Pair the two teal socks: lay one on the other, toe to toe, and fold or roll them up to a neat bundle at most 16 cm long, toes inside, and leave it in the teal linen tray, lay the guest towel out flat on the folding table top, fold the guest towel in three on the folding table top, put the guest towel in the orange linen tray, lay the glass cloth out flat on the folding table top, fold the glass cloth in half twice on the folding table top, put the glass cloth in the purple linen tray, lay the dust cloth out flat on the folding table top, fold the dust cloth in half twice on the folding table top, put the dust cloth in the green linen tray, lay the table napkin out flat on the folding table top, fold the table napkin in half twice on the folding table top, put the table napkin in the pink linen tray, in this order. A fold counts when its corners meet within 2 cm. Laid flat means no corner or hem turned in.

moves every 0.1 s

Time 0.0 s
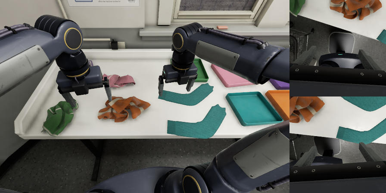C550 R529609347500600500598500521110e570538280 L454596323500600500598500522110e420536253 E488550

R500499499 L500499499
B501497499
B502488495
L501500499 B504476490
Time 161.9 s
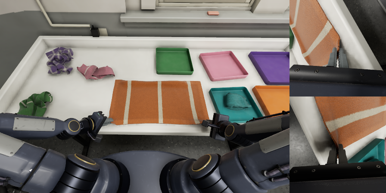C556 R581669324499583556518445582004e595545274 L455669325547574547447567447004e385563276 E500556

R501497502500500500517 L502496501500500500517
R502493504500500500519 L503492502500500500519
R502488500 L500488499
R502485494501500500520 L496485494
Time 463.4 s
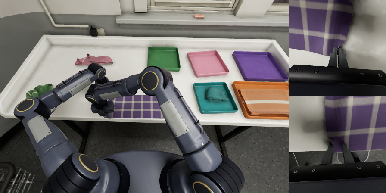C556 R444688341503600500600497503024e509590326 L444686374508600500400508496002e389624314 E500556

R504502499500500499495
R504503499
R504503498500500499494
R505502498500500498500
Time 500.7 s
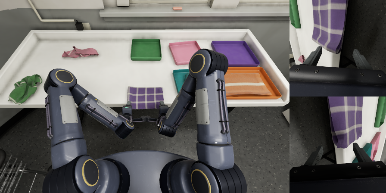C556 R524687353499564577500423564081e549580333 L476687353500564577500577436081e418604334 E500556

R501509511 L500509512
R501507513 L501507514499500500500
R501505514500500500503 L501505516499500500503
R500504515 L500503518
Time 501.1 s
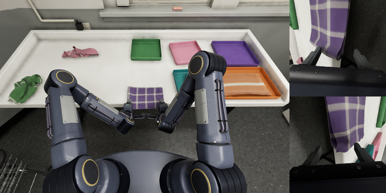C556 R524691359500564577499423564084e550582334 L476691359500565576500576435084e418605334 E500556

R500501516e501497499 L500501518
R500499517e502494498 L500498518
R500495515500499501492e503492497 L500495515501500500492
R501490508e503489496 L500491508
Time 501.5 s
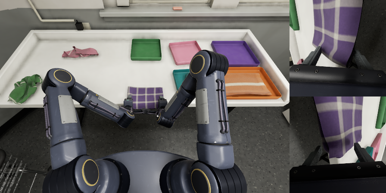C556 R524691366499564577499423564084e551581333 L476691366500565576500576435084e418603333 E500556

R500487499500500500500e502487495 L501488499500500500500
R500487493 L500487493
R500489492500500500492 L500488492
R500493495 L500493495500500500492
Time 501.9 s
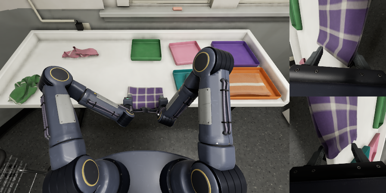C556 R524687365499565576499424565070e552576331 L476687365500565576500576435076e417599332 E500556

R500497498500500500492
R500499499 L500499500500500500492
R500499499500500500492
L500499499500500500492
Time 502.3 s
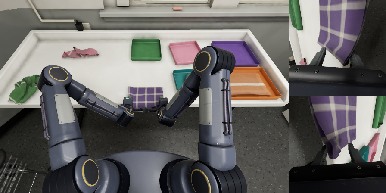C556 R524686364499565576499424565052e552575331 L476686365500565576500576435060e417598332 E500556

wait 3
L500500499
R500500499500500500503
L500500499500500500503
hold
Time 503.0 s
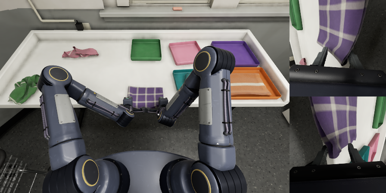C556 R524686364499565576499424565056e552576331 L476686365500565576500576435054e417598332 E500556

hold
R500499499500500500495 L500499499501500500495
hold
L500500499500500500500
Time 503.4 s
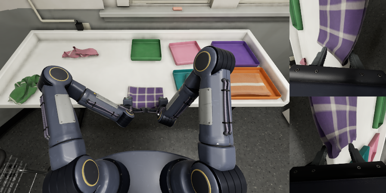C556 R524686364499565576499424565052e552575331 L476686365500564576500576436055e417599332 E500556

R500499499500500500505 L500500499500500500505
hold
L500499499
hold
R501499499502500500500
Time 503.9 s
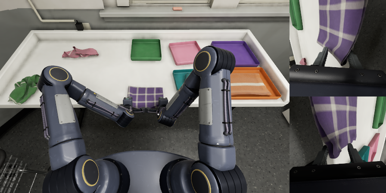C556 R524686364499565576499424565050e552575331 L476686365500565576500576435050e417599332 E500556

R500498497504500500500 L500498499501500500500
R500498495507500500500 L501498499503500500500
R499497494509500500500 L501498498504500500500
R499497494510500500500 L501498498504500500500
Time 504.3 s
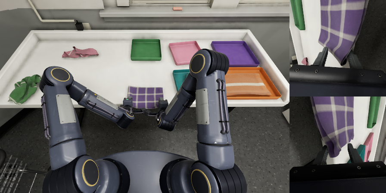C556 R524685362499557582499418557050e550579333 L476686365500562579500579438050e417600332 E500556

R499497494510500500500 L500497498504500500500
R500497494511500500500 L500497498504500500500
R500498494511501500500 L500498498504500500500
R500498494510500500500 L501499498504500500500
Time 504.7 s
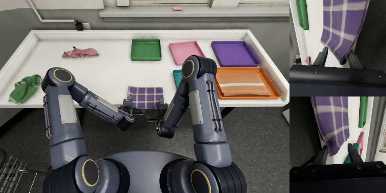C556 R524684360500544590500410544050e545588336 L476685364500557582500582443050e418602333 E500556

R500498495510500500500 L500499498504499500500e512497504
R500498494511500500500e482522504 L500499497504500500500e524487506
R500499494511500500500e474521502 L501498498504500500500e533480506
R500498495510500500500e470518500 L500498498504500500500e535481506
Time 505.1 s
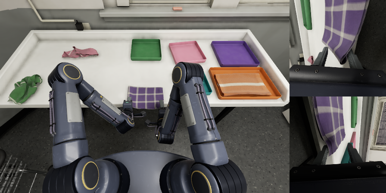C556 R524684358499530595500405530050e538596338 L476684364500552585501585448050e426598335 E500556

R501499496510501500500e469519498 L500498498505500500500e536484504
R500499497510501500500e473518497 L500498498504500500500e531488503
R500500498508500500500e480516497 L500499499503499500500e524493502
R500500500505500500500e485509497 Le514497501
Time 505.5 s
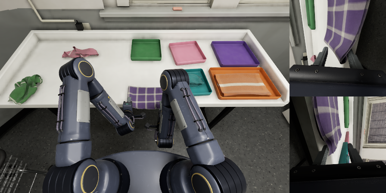C556 R524684358499518598500402518050e527604337 L476684363500548588501588452050e439593336 E500556

R501500501e489502497 L500500499501500501500
R500499504e491497497 L500499500
R500500506e491495497
R500501507e491496496
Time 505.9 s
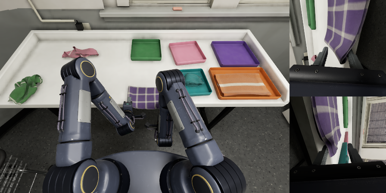C556 R524684360500517598500402517050e523603335 L476684364499547588500588453050e440592337 E500556

R500500505e491497496 L500499500
R501500503e494498498
hold
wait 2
R500499498
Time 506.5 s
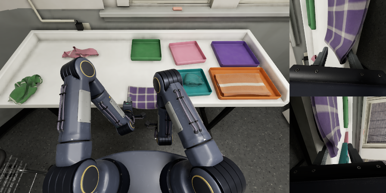C556 R524684361500517598500402517050e520602334 L476684364499547588500588453050e440592336 E500556

R500500495e495503498
R500502492500500500505e490506497
R500506491e487510496
R500509493501499500511e486513496
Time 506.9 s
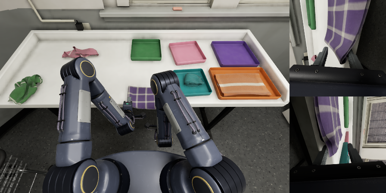C556 R524685359500518598500402518050e517604333 L476684364499547588500588453050e440592336 E500556

R499513496e483515495
R499514499500500500504e481514493
R496510500e482507492
R493503501e485501492
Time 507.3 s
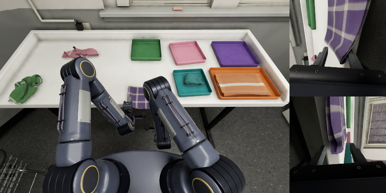C556 R523691358499517599500401517063e510610330 L476684364499547588500588453050e440592336 E500556

R487500501e481496489
R484499501e477494486
R482498501e475493483
R483497502500500500495e477493483
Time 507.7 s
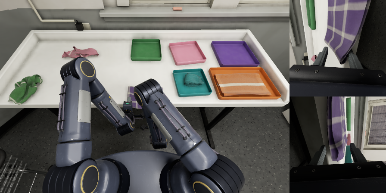C556 R517691359499517598500402517063e501608325 L476684364499547588500588453050e440592336 E500556

R487496503e485492488
R491494503500500500492
R495491502
R497490501
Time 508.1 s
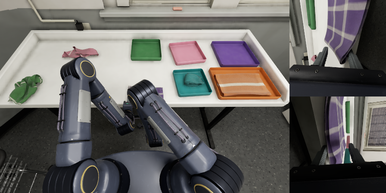C556 R512688361499517598500402517055e497604321 L476684364499547588500588453050e440592337 E500556

R499493499500500500492
hold
R500500499500500500492
hold
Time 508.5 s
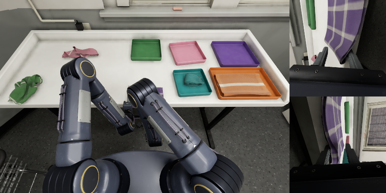C556 R512687361499518598500402518039e497602321 L476684364499547588500588453050e440592337 E500556

R501500499500500501492
R501499499
R501499499501500500494
R500499499
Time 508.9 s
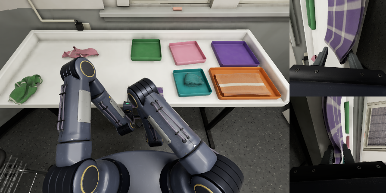C556 R512687361499517598500402517025e497602321 L476684364499547588500588453050e440592337 E500556

hold
hold
R501499499500500500496 L501500499500500500493
R501500499 L501501498
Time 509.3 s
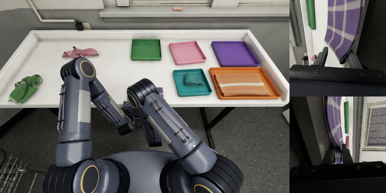C556 R512687361499517599500401517021e497603321 L476684364499547588500588453050e440592337 E500556

R501501499500500500495 L501501497500500500492
R500502498 L500502497
R500502497499501500495 L500503497500500500492e506503501
R500502496 L500504496e509503501
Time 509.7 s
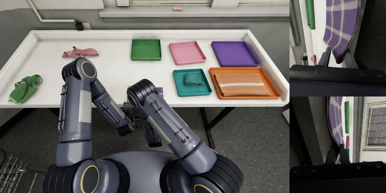C556 R512688360499517599500401517011e497603321 L476685363499547588500588453035e441593337 E500556

R501501497500500500497 L501504496500500500492e509503501
R501501497 L500504495e508504501
R500500498500500500503 L500504496500500500492e507504501
R500500498 L501503496e505503501
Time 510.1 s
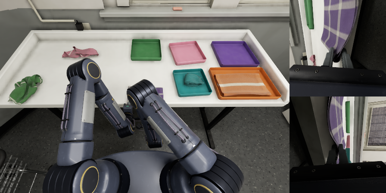C556 R512689359499518598500402518006e497604321 L476687362499547588500588453019e445594337 E500556

L500502497500500500492e504502501
hold
L500500499500500500496
hold
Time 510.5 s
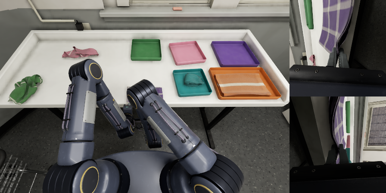C556 R512689359500518598500402518008e497604321 L476688361500547588500588453006e446595338 E500556

L501499499500500500497
hold
hold
hold
R502499499
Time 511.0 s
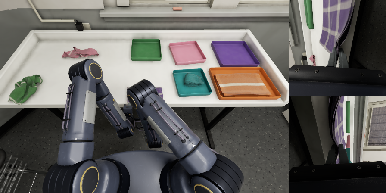C556 R512689359500518598500402518008e497604321 L476688361500547588500588453005e446595338 E500556

R504499500
R507500500
R508500499501500501500
R508500499e499504500
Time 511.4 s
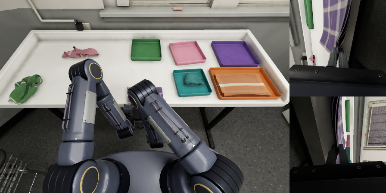C556 R514689359499517598500402517008e498605322 L476688361500547588500588453005e446595338 E500556

R508500500e495503497
R509499500e493503495
R509499499e494503495
R509499500
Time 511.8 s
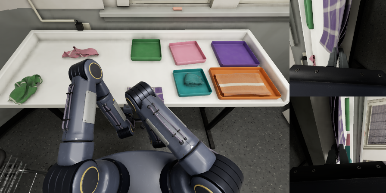C556 R518688360499517599501401517008e495606320 L476688361500547588500588453005e446594338 E500556

R509500500
R509499500
R508500500 L500500500
R508499500
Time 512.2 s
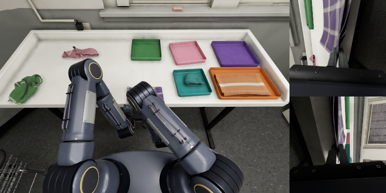C556 R521688360499517599501401517008e496607321 L476688361500547588500588453005e446594338 E500556

R508499500
R507499500
R505500500
hold
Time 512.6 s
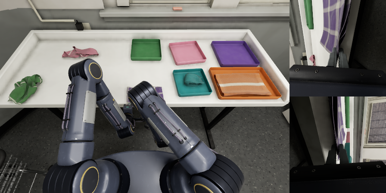C556 R523688360499517599501401517008e497607322 L476688361500547588500588453005e446594338 E500556

hold
R501499499
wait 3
R500500499500500500497
hold
R500501499
hold
hold
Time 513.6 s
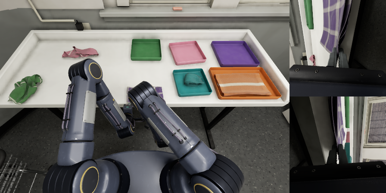C556 R524688361499517599501401517005e497608322 L476688361500547588500588453005e446594338 E500556

hold
R500501499499500499497
hold
R500501499499500500500
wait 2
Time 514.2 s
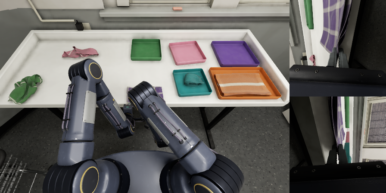C556 R523688361500517599500401517005e497608322 L476688361500547588500588453005e446594338 E500556

R501495500497500500500 L500494501
R501489503494500500500 L500487503
R501481506492500500500 L501480505
R501476508492500500500 L501476507500499500500
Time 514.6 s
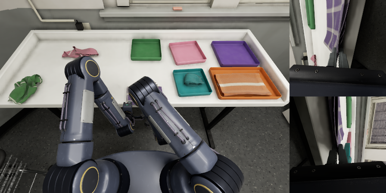C556 R524684362499523597500403523005e499598321 L476683362500547588500588453005e444589336 E500556

R501474510492500500500 L501474510499499500500
R500475512492500500500e513452490 L500475512498500500500
R500476513492500500500e515454488 L500476513497500500500
R500476514492500500500e518455486 L501476515497500500500
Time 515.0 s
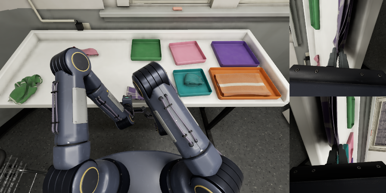C556 R523675367499534594500406534005e504579318 L476674367499550587501587450005e441577331 E500556

R501476515492500500500e521457485 L501476516497500500500
R501476516492500500500e523459484 L500477517497500500500
R500476516492500500500e523463483 L500477516497500500500
R500477515493500500500e522467482 L501477514497500500500
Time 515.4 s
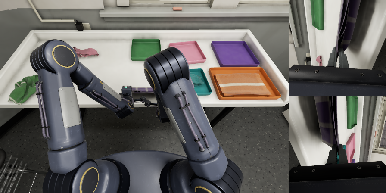C556 R524665374499545589500411545005e513562311 L476665375499554584501584446005e437566323 E500556

R500476513493500500500e521470482 L501476513497500500500
R501476512494500500500e525473483 L501475512497500500500
R500475511494500500500e528475485 L500475511497500500500
R501475511495500501500e527478486 L500476510497500500500
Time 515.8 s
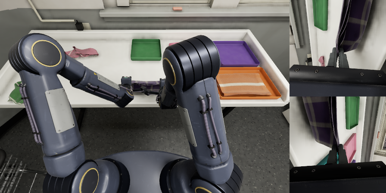C556 R524655379499553585500415553005e524550304 L476654380499557582501582443005e435557315 E500556

R500474511495500501500e524481485 L500475510497500500500
R501474510495500500500e519484484 L501475509497500500500
R500474509495500499500e514486483 L500474509497500500500
R501473508495500500500e509488483 L500474508497500500500
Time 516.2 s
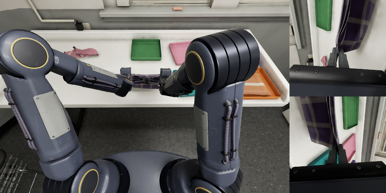C556 R524645384499559581500419559005e532543297 L476644384499561579501579439005e434550308 E500556

R500473508495500500500e501490481 L500473508497500500500
R500474507495500500500 L500474508497500500500
R500478505496500500500 L499478506
R500484503 L499484503498500500500
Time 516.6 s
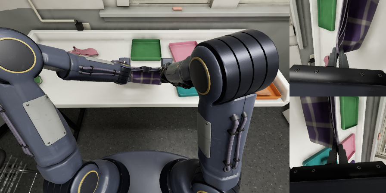C556 R523634387499564577500423564005e530540289 L476634388499564577501577436005e434545301 E500556

R500492501 L500491501
hold
hold
R501499499
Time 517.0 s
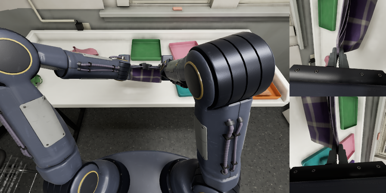C556 R523633388499565576500424565005e528539287 L476632389499565576501576435005e434545300 E500556

hold
hold
hold
hold
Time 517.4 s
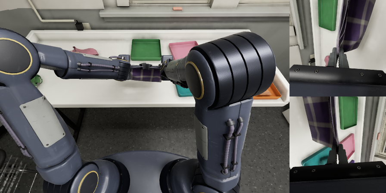C556 R523633388499565576500424565005e528539287 L476632389499565576501576435005e434545300 E500556

R500499499499500500500
hold
hold
hold
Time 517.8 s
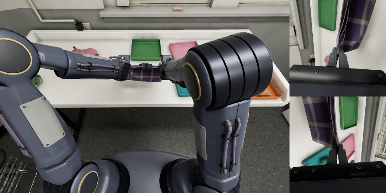C556 R523632388499565576500424565005e528539287 L476632389499565576501576435005e434545300 E500556

hold
hold
hold
hold
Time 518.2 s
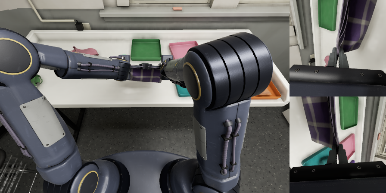C556 R523632388499565576500424565005e528540287 L476632389499565576501576435005e434545300 E500556

hold
hold
hold
hold
